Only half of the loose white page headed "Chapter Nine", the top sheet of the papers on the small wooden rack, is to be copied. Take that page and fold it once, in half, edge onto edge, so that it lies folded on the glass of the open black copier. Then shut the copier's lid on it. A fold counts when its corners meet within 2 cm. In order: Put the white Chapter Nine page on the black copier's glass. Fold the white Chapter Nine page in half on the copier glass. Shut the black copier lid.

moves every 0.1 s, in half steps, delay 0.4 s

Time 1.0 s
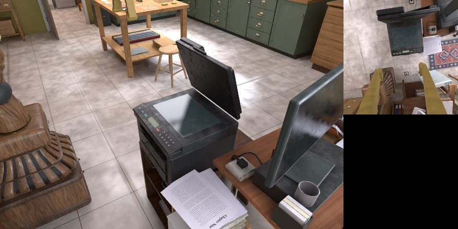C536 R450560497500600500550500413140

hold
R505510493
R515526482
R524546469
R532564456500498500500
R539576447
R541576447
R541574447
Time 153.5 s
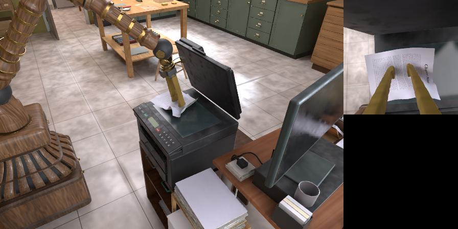C536 R502683528521597513554500416046

hold
R499530504
hold
R499532506500500500509
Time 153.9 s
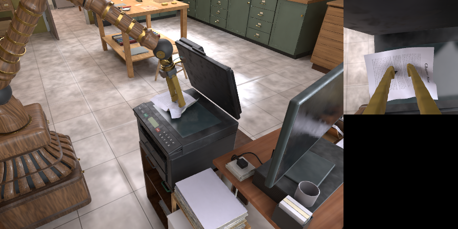C536 R502683528521597513554500416050

hold
R499532504500500498500
R500530502
hold
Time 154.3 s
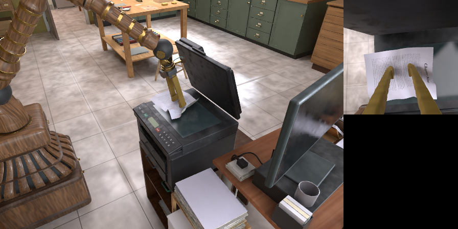C536 R503683528521597514554500416056

hold
hold
R500520502
R500506502
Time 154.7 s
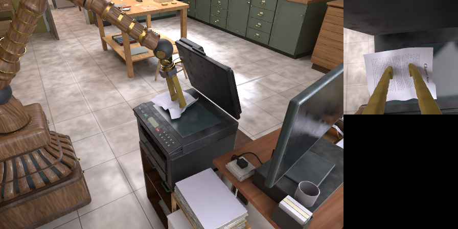C536 R503683528521597513554500416062

R500490502
R500474502500500500506
R498474498500500502500
R495484491497500506520
R492488487493502509500
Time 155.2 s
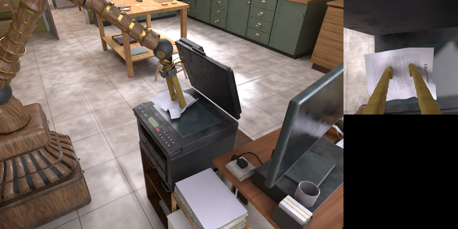C536 R502683529521597514554500416065

R490488485490502513528
R490486483490502515500
R488486480492502517526
R490484481490502517500
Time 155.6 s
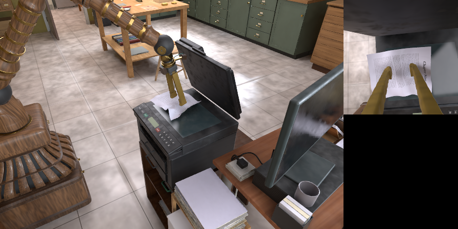C536 R502678527518598512554500416075

R490486483490502515514
R491490489492502511500
R495494491495502507500
R499496496
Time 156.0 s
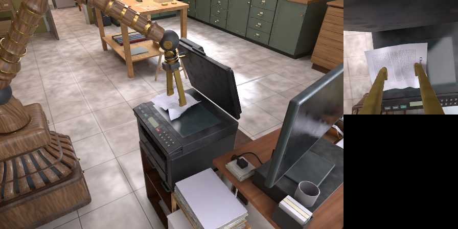C536 R499675523507600505552501415110

hold
hold
hold
R502510500500498500500
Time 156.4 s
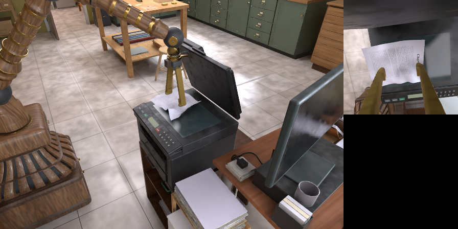C536 R498673521500600500551500414120

R504522501500494500500
R506534499500492500500
R510540499500490500500
R508534499
R502522500
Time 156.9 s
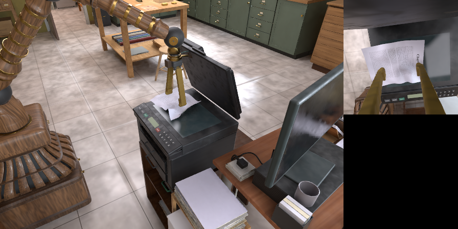C536 R498674521500600500552500414120

R500514500
R500514500
R500510500
R500506500
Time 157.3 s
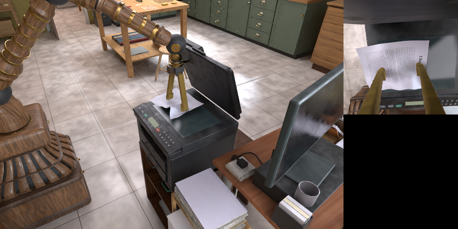C536 R500682521500600500557500418120

hold
hold
hold
hold
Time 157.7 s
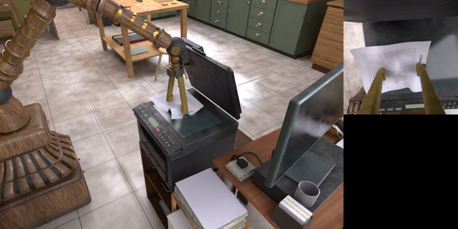C536 R500685521500600500557500418120

R497506504
R495506507
R490504515
R487504520
R482506526
R480506532500502500500
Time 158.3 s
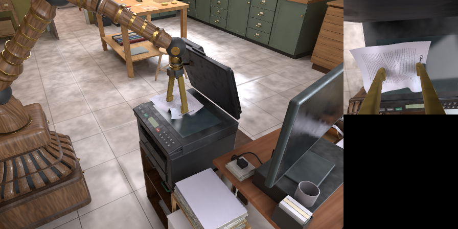C536 R500685521500600500557500418120

R477506537
R476506541
R474506541500502500500
R474506541
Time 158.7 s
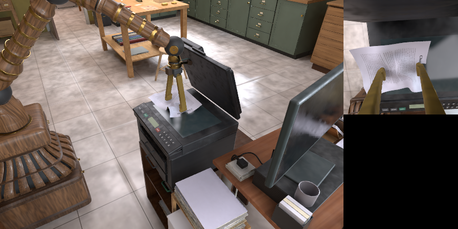C536 R498685525500600500557500418120

R477506539500502500500
R479506538
R480504532500502502500
R482506526502502502500
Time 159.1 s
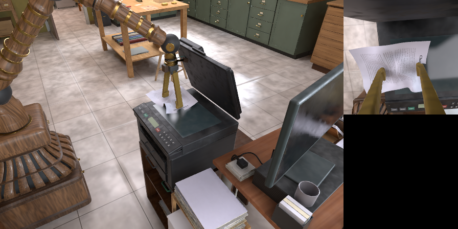C536 R493685533500600500556500417120

R487504519
R490506513
R495508505500500500500
R498510502494500497500
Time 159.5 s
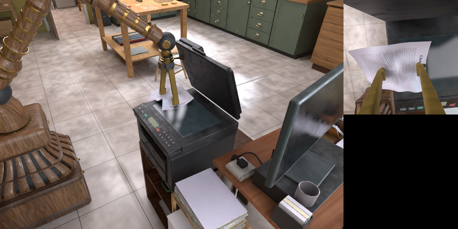C536 R488685541501600499554498416120

R498512502491500495500
R498512500487502492500
R500512500483502490500
R500510498481500489500
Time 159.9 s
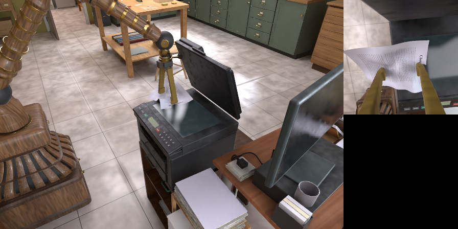C536 R487685544502600498554497416120

R501510496481500489500
R502508498481502487500
R502506498483502488500
R500504498485500490500
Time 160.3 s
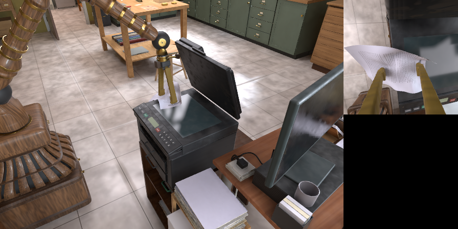C536 R487687544508599487553484416120

R500504498491500495500
R500504500
hold
R500502500
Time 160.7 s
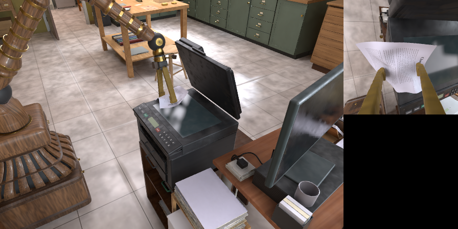C536 R487689544516595474550469419120

hold
R500500500
hold
hold
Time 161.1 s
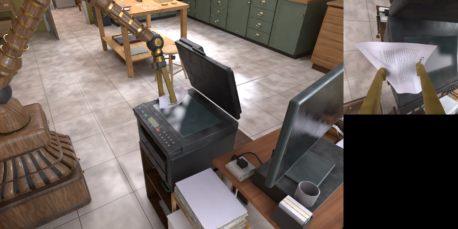C536 R487690543519593470549464421120

R500502500496500497500
R500506498493500495500
R502508498489500492504
R502512498483502490500
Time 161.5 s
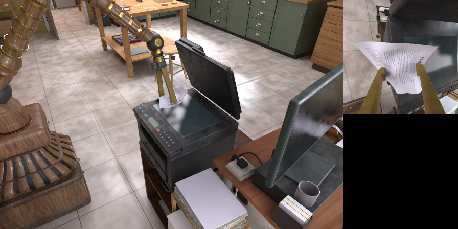C536 R487691543519593470549464421120

R500512498481502489500
R503510496481500489500
R505508495480500487500
R503506492480502487500
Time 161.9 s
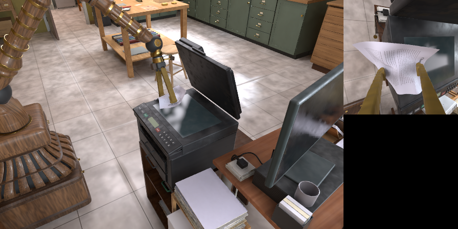C536 R487692543522591465548459422120

R503504494483502490500
R503506496485500492500
R503506496489500494500
R502506498495500495500
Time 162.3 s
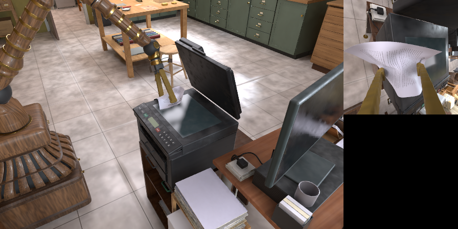C536 R488694542529583452543444429124

R500502498496500497500
hold
R500502500
hold
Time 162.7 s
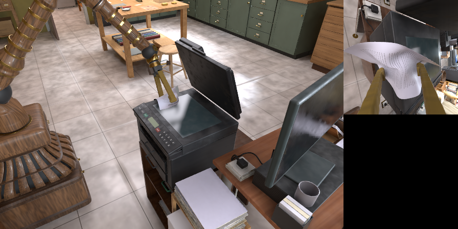C536 R489695541533575443539434435124

hold
hold
R500498500502500500500
R500498502506500503500
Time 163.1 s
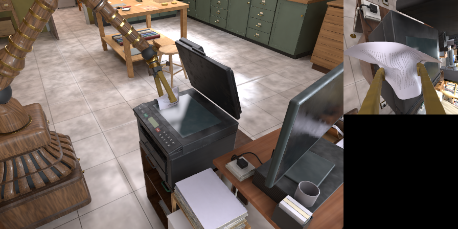C536 R489696541534574442538433436124

R498498502511500508500
R495496505519500513500
R495494507524500515500
R495492507528500518500
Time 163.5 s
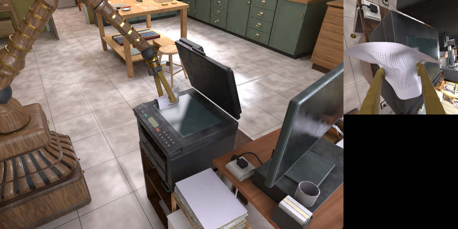C536 R489696541534574443538433436124

R495492509532500518500
R495494507534500519500
R495498505534500521500
R496500503535500523500
